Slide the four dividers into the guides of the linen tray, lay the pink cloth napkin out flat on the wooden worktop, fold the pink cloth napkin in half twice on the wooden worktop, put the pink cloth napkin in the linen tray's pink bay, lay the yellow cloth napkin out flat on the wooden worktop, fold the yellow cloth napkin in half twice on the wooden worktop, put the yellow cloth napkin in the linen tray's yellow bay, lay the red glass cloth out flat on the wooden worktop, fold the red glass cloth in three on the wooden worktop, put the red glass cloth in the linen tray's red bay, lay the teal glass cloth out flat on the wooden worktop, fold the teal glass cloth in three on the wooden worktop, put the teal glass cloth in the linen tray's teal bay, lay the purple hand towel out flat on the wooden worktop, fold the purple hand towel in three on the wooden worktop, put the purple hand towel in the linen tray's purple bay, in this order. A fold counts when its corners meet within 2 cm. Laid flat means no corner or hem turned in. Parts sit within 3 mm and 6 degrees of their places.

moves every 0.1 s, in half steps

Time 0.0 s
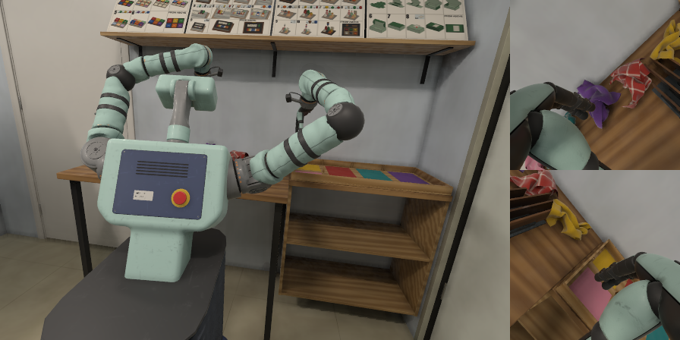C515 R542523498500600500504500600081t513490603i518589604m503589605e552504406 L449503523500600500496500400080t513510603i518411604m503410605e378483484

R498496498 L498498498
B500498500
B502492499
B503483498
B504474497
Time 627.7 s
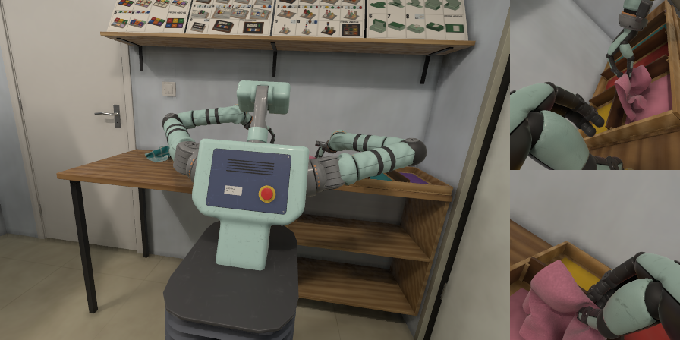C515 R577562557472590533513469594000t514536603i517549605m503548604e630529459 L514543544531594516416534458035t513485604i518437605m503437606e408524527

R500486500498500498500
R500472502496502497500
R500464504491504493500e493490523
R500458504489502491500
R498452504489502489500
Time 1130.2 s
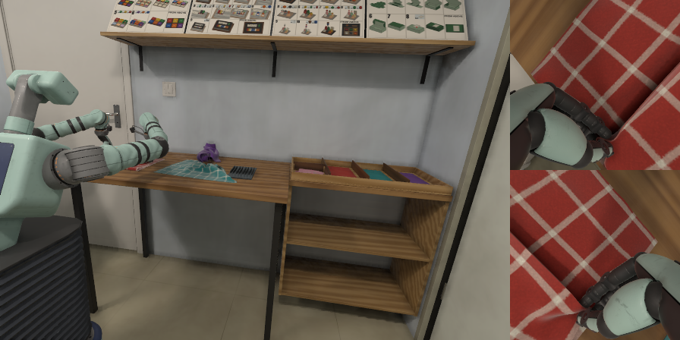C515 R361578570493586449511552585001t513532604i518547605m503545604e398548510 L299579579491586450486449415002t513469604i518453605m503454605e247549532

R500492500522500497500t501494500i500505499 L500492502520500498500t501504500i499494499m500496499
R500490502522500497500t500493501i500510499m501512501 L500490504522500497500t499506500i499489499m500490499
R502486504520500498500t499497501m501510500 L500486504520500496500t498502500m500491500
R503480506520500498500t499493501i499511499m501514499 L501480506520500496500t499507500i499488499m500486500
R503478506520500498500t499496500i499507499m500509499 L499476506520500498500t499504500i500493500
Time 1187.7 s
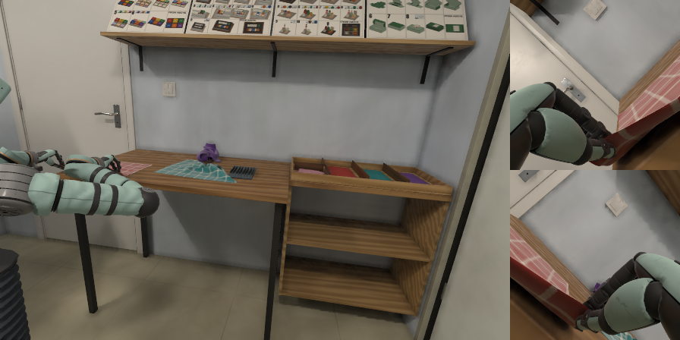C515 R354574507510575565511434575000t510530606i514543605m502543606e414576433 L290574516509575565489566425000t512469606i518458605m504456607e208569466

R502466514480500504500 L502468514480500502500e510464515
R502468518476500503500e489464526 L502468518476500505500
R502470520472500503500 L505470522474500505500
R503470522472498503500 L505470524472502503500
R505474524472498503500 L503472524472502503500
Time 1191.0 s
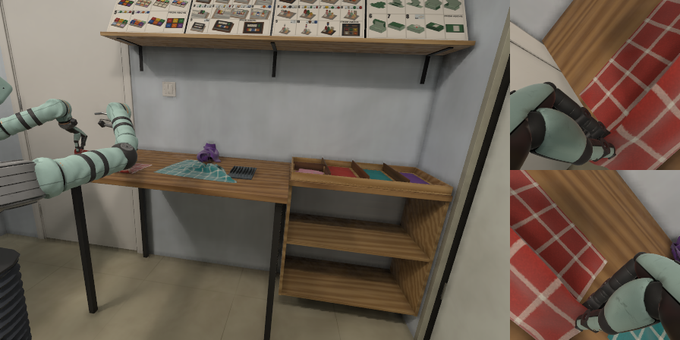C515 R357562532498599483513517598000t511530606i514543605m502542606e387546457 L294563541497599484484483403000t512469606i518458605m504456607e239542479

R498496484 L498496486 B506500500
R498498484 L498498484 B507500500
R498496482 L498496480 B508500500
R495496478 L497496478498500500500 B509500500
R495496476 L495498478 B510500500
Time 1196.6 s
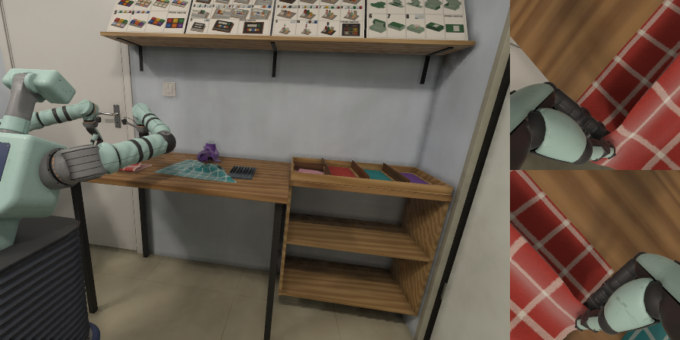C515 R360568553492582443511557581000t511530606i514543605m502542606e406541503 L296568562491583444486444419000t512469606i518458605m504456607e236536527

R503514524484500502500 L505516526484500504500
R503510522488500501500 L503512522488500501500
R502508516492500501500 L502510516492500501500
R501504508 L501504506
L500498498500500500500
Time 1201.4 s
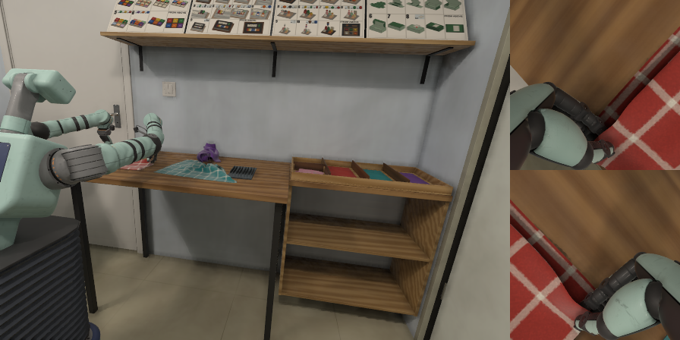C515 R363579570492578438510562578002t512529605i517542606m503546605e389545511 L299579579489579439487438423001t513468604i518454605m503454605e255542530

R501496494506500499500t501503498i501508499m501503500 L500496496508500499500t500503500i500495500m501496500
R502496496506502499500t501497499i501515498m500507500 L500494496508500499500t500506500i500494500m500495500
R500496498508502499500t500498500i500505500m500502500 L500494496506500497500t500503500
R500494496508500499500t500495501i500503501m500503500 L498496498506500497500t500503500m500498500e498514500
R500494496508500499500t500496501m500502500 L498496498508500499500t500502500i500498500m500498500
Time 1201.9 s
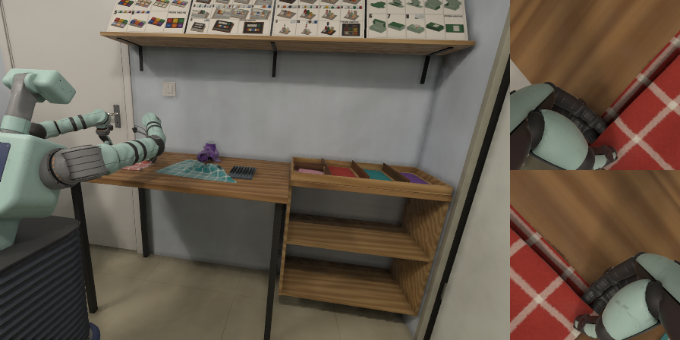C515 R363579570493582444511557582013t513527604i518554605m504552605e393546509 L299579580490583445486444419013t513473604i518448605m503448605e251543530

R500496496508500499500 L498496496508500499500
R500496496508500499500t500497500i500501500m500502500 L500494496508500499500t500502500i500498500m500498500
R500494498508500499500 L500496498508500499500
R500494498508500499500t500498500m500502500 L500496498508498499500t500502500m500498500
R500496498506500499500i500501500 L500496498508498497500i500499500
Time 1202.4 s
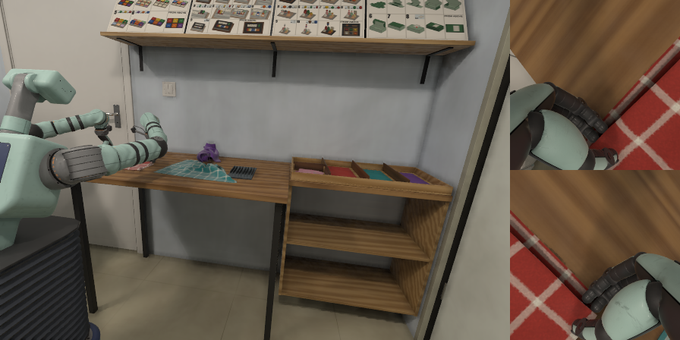C515 R363579571494586450511550586018t512524605i518555605m504555605e396548508 L299578580491587451486450414018t513476604i518445605m503445605e247544530

R502496498506500499500t500498500i500502500m500502500 L500496498508500497500t500502500i500498500m500498500
R500496498508500499500t500499500 L500496498506500499500
R500496496508500499500 L500496498506500499500i500499500
hold
R500498496 L500496496502500500500
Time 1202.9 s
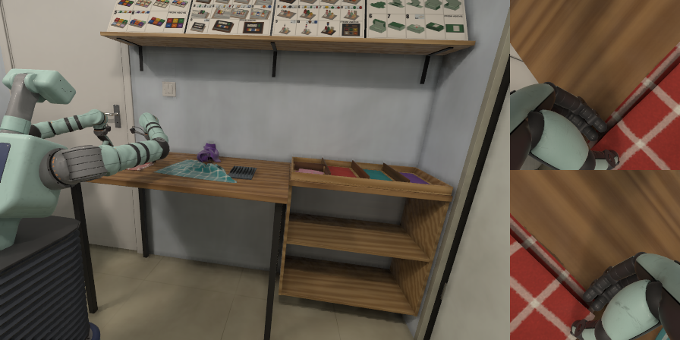C515 R363579571495589454512546588021t512523605i518556605m504556605e398549507 L299578580492589455485455412021t512477604i518444605m503444605e245545530

hold
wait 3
R500496498 L500496498
R500496500 L500496500
hold
hold
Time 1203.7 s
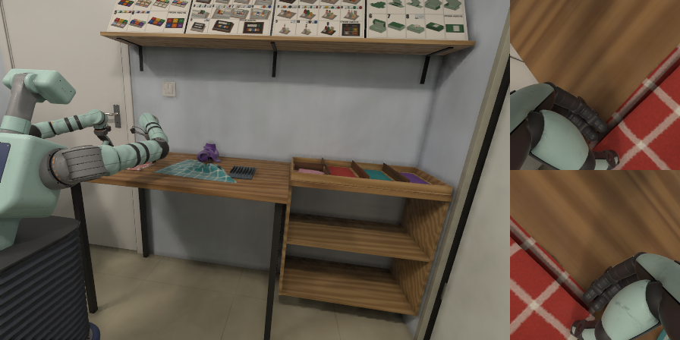C515 R363579572495589454512546588021t512523605i518556605m504556605e398549508 L299578581492589456485455412021t512477604i518444605m503444605e245545530

hold
R500496496506500501500t500499500e498516500 L500496496504500500500t500501500
R497498494510500501500t500498500i500502500m500502500 L499496494510500499500t500502500i500498500m500498500
R497498492514500498500 L499498492516500496500
R497496492520500498500t500497500i500502500m500502500 L499498492518500496500t500503500i500497500m500497500
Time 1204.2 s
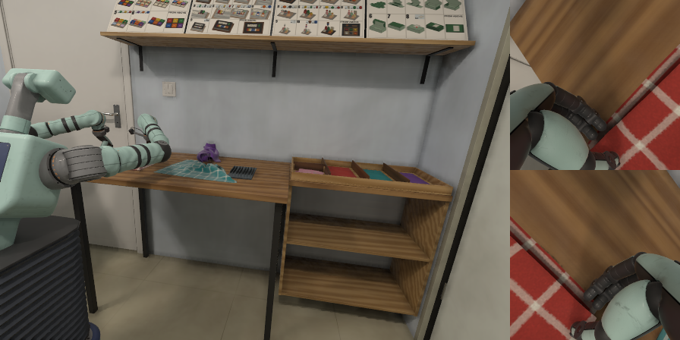C515 R363579571495592461512540591024t512521605i518558605m504558605e400551506 L299579580493592462485461409024t512479604i518442605m503442605e242546529

R497496492522498497500m500502500 L497498492520500496500
R499500492520498500500t501498500i500502500m500502500 L499500492520500496500t500503500i500498500m500498500
R497500490520500500500t501498500m500502500 L499500492520502496500
R499498490520500498500 L499498492520500498500
R499500492520500498500t500499500 L499498492520500498500
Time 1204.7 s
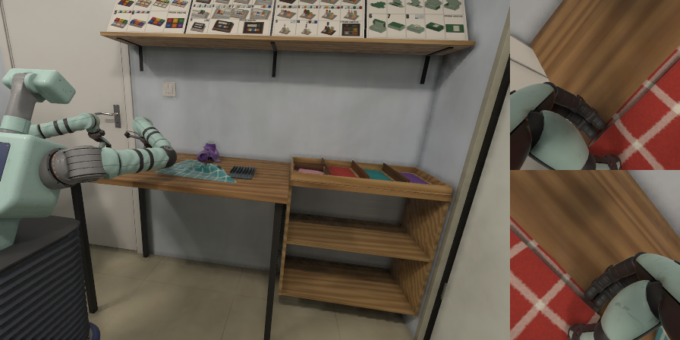C515 R362579570497598482512518598029t513518604i518560605m504561605e407556502 L299579579497598482483482403030t512482604i518440605m503440605e234549527

R499500492520500498500 L499502492520500498500
R499502492520500498500 L499502492520500496500
R501502494520500498500 L497502494520500496500
R499500494516500498500 L499502494516500498500
R497500494510500499500 L499500494510500499500
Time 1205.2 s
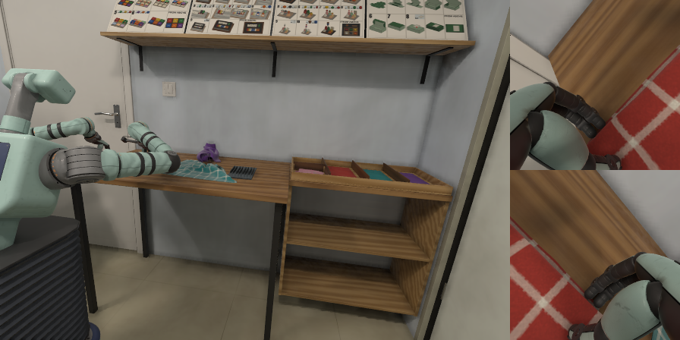C515 R362581570499600499512501599030t513518604i518560605m504561605e412560499 L299581579499600499483499401030t512482604i518440605m503440605e228552526

R500498496506500499500 L500498496506500499500
hold
L500498498
hold
Rt500499500 Lt501500501
hold
R500500498 L500498498
L500498500
hold
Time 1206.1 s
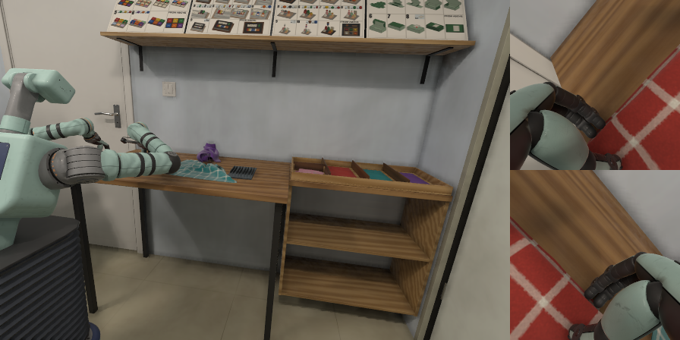C515 R362581569499600501512499599029t513518604i518560605m504561605e413561498 L299581579500600501483501401030t513482605i518440605m503440605e227553525

Lt501500500
L500500498
Lt501500499
Rt500501500i499498500 Lt501498499i500502500m500502500
R500500498500502498500t500506499i499496499m500498499 L500498496
R500500496t500504500i500497500m500496500 L499496494t500499500i500501500m500501500
R499498494498502500500i500498500m500499500 L499496494500498500500t500495499i500503499m500501499
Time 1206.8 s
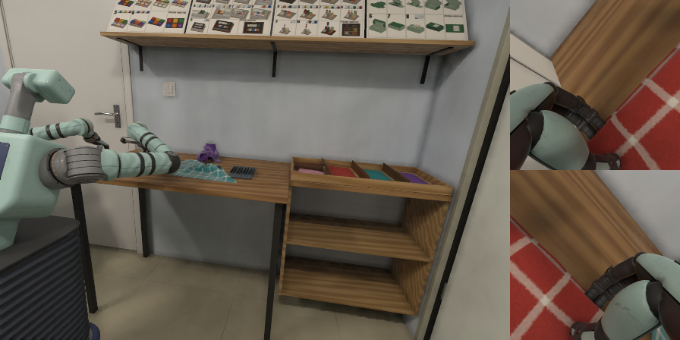C515 R362581569500600500513500599024t512521604i517557605m504559605e413560498 L299581578500600501483501401027t513481604i518441605m503441605e227553525

R499498494t500500501m500500501 Lt501491499i500506499m500503499
R499498494502500498500t500499500 L499498494502500500500t500500501i500501500m500502500
R499498494t501503500i500497500m500498500 Lt500499501i500503501m500504501
R499498492504500500500t500501500i500498500 L499496494504500500500i500500501m500501501
R499498492504500500500t500503501i500495500m500495500 L499496492504500500500t500496499i500502499
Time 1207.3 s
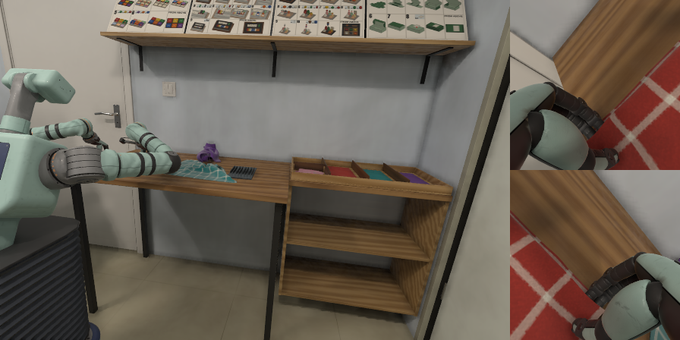C515 R362581568501600501513498599018t513525604i517555605m504557605e413560498 L299581577500600503484503401018t513476604i518445606m503445605e226553525

R499498494506500499500m500495500 L499498492504502500500t500491498i500506498m500503499
R499498494506500499500t500503500i500495500m500495500 L499498492506502499500t501488497i499508498m500504498
R499498492508500499500t500502500i500499500 L499496494508500499500
R499498492508498497500t500505499i500497499 L501496494510502499500m500503499
R497498492508498497500t501509498i500494498m500498499 L501496492508502499500t500497499i500503499
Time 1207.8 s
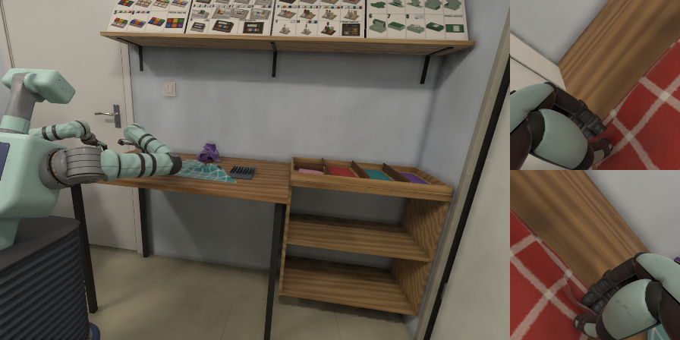C515 R362581567502600508512492599009t513530604i518550605m504551605e415561497 L299581576501600510482510402002t514465602i517452604m503449604e224554524

R497498494506500499500t501511496i500492497m500496498 L499496492506500499500t500497499m500502500
R499496494t501509497i500493498 L497494494i500504499m500502500
Lt500496499
Ri499494498
R500496498 Li500504499m500501500
Rt500506498m500499500 Lt500495499m500502500
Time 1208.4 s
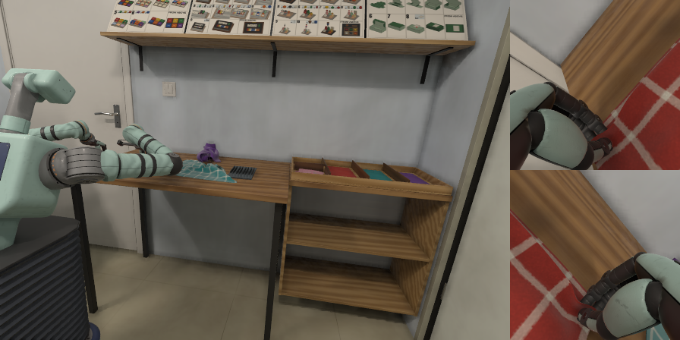C515 R362580566502600509513490599000t513535603i517547604m504548603e415562496 L298580575501599512482512402001t514465602i517452604m503451604e223554524

Li500505499
Lt500495498
Ri500494498m500499500 Lt500494498i500506498m500502499
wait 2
Rt501506498 Lm500502500
Rm500499500
Ri500493498
R500496496 L500496498498500502500i499506498m500503499
R500490496494500501500t501507498 L500492498494500503500
R500486498488500501500m500498499 L500486498488500501500t500493498
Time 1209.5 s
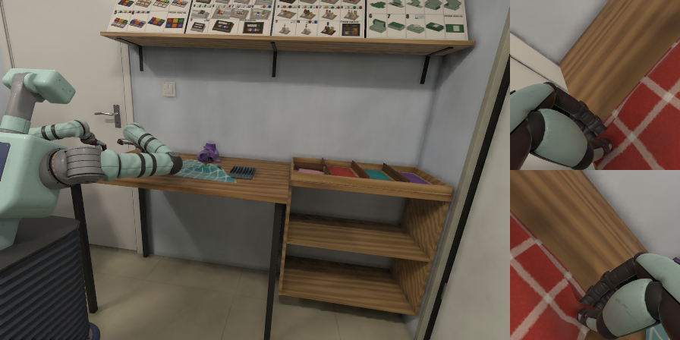C515 R362580566502600506513494599000t514535603i518546605m504547604e415561497 L298579575500600508482508402000t514465603i517453605m503453604e224553524

R500484500484500502500 L500482498482500502500i500507498
R500482498480500504500t500508497i499493497 L500482498478498503500
R500480496478500505500 L500480498476498503500t500492497
R500480496476500503500 L500478498476498503500i500507497m501503499
R500478496476500503500 L500478496476498503500
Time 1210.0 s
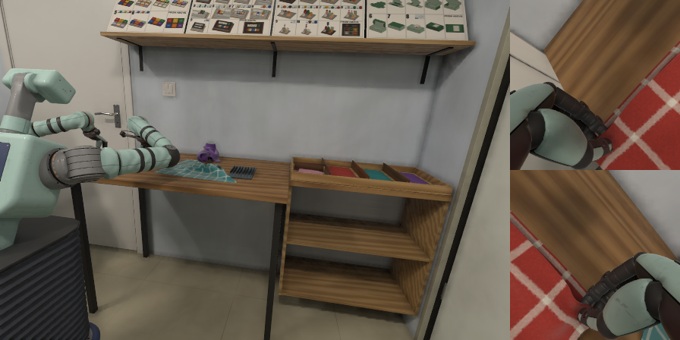C515 R362575565499599486512514598000t513535603i518547605m504546604e412554500 L298575575497599487484486402000t514465603i518453605m504453605e229547526

R499476494478500505500 L501476494476500505500
R501474494478500505500m500499500 L501474494476500505500
R501474494476500503500 L499474492476500505500
R499476494476500503500 L499474492476500505500
R497476492476500503500 L499474492478500503500
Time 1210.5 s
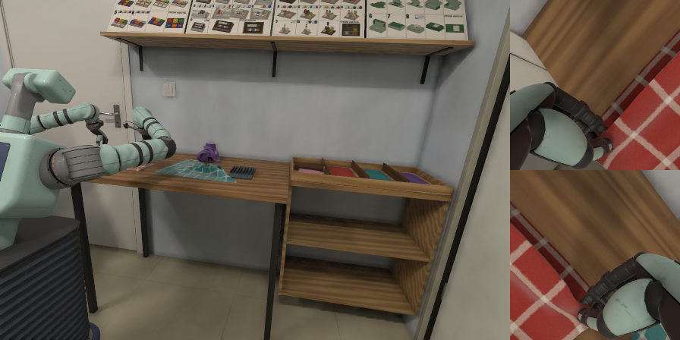C515 R361570564495593464512536592000t513535603i518547605m504546604e407546503 L298569573493593464485463408000t514465603i518453605m504453605e236540527

R499474492478500503500 L499476492480500502500
R499474492480500502500 L499474492480500504500
R497476492480500502500 L499474492480500504500
R499478494482500502500 L499476492482500502500
R499480494486500502500 L499480494486500502500
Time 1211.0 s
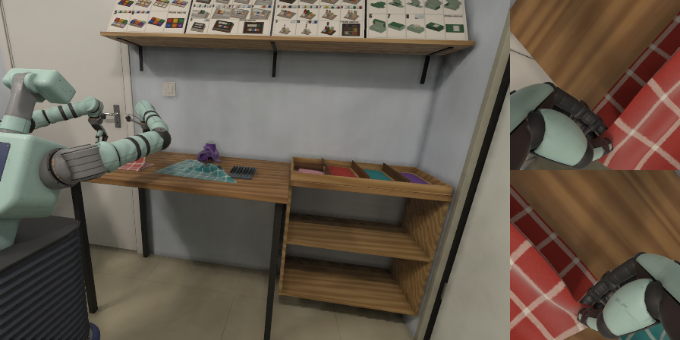C515 R361564562493585447510553584000t513535603i518547605m504546604e401538505 L298563571491585448486447416000t514465603i518453605m504452605e242533528

R499484494492500501500 L499484494490500501500
R500490496
hold
hold
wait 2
R500494496 L500494498
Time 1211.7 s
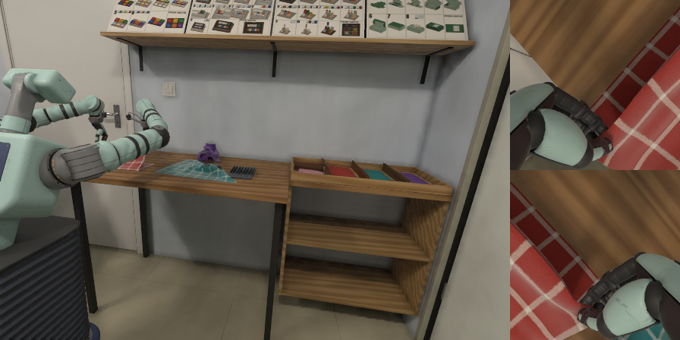C515 R361562562493583445510555583000t513535603i518547605m504546604e400536506 L298562570491583445486444418000t514465603i518453605m504452605e244532528

R499490494 L500492498502500500500
R499484494502500500500 L498488496504500502500
R499482492504500500500 L497484494506500499500
R499482492504500500500 L497484494506500499500
R499482492504500498500 L500484496504500500500
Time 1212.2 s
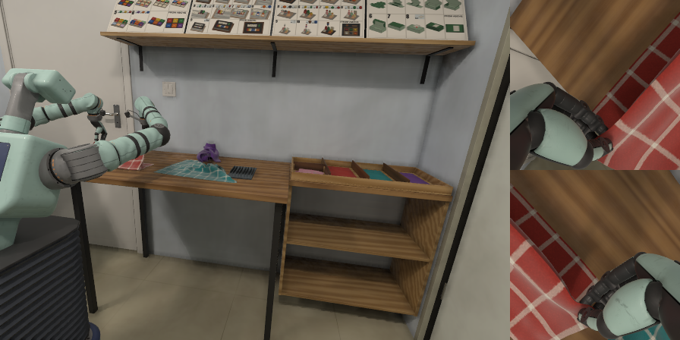C515 R361559561493585447511553584000t513535603i518547605m504546604e400534505 L298559570491585448486448416000t514465603i518453605m504452605e243530527

R499482494504500498500 L500482496504500500500
R497482494504500500500 L500484496504500500500
R497484494504500500500 L498488496504500500500
R497488494 L498490496
hold
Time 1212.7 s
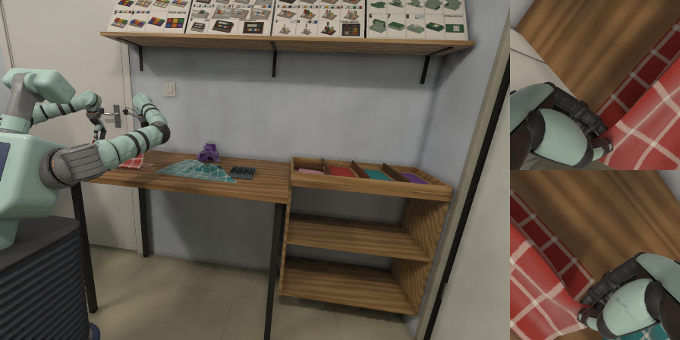C515 R360556560494586450511551585000t513535603i518547605m504546604e401532504 L297556570491587451486450415000t514465603i518453605m504452605e242529527

hold
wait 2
R502500502 L502500500
R503504506498500502500 L502502502498500500500
R503508508496500502500 L501506506496500500500
R503510510496500500500 L501506508494498501500
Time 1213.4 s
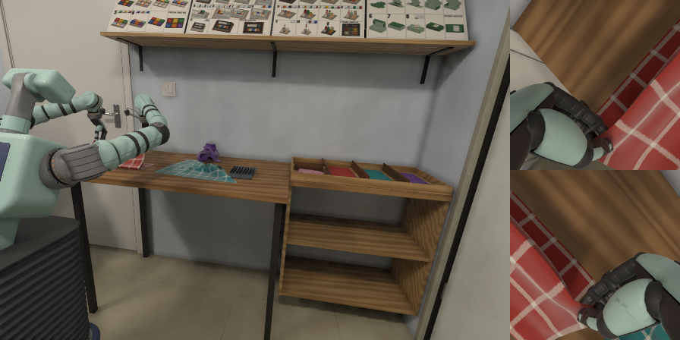C515 R361557561493585448510552584000t513535603i518547605m504546604e400533505 L298557571491586449486448415000t514465603i518453605m504452605e243529527

R503510512496500500500 L501508510494500501500
R504510514494500501500 L501510510494500501500
R503512512494500501500 L501512508494500501500
R503512510494500501500 L501512508494500501500
R503512508494500501500 L501514510494500501500
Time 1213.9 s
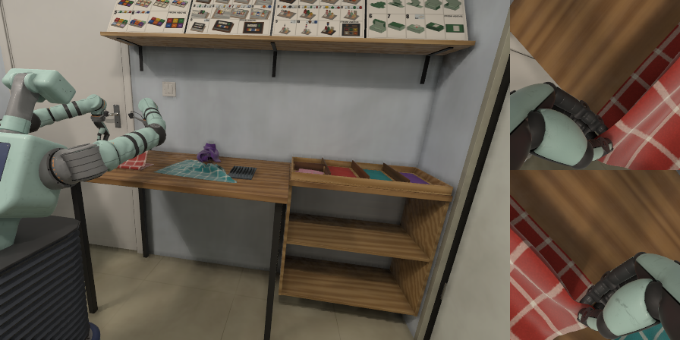C515 R362561565492582443510558581000t513535603i518547605m504546604e395534507 L298561574490582444487443419000t514465603i518453605m504452605e249531528

R501514508494500501500 L503514510494500501500
R501516508494500501500 L501514508494500501500
R501516506494500501500 L501514506496500502500
R501514506496500500500 L501514506496500502500
R500514504496500500500 L501514506496500500500
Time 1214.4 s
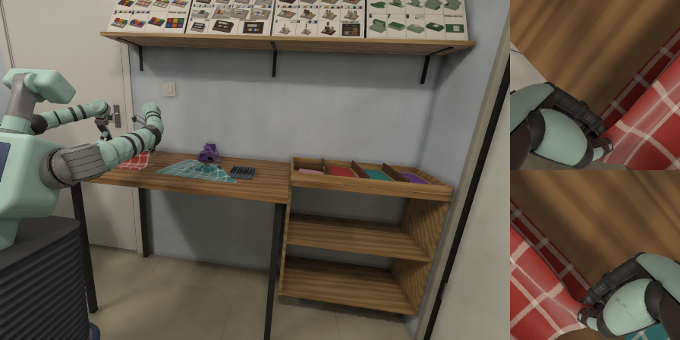C515 R362566569492578438509563577000t513535603i518547605m504546604e389536510 L299566578489578439488438423000t514465603i518453605m504452605e255534529

R500516502496500500500 L500514504496500500500
R500516502496500500500 L498514504496500500500
R500514502496500500500 L500516502496500500500
R500512500496500500500 L500516500496500500500
R500510500 L500512500
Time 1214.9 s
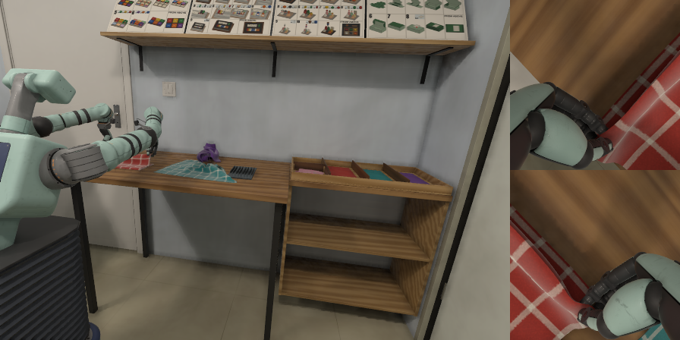C515 R363571570491575434509566574000t513535603i518547605m504546604e384538511 L299571580489575435488434426000t514465603i518453605m504452605e261536529

R498508498 L500508498498500500500
R499504494500500498500 L500504496
hold
R499496494500500500500
hold
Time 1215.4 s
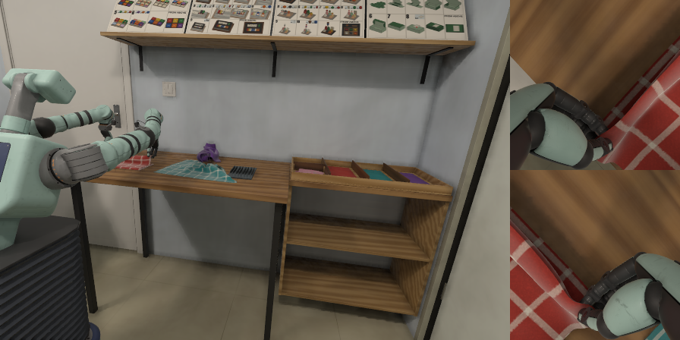C515 R363573571491574434509567574000t513535603i518547605m504546604e382539512 L299572580489575434488433426000t514465603i518453605m504452605e263537529

hold
hold
hold
R499496490 L499496490
R499496488
hold
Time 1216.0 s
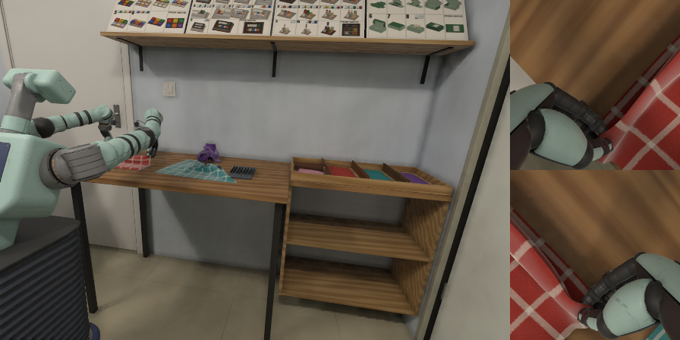C515 R362573571491575434509567574000t513535603i518547605m504546604e383539511 L299572580489575434488434426000t514465603i518453605m504452605e262537529

L497498492
hold
hold
hold
hold
L499496494
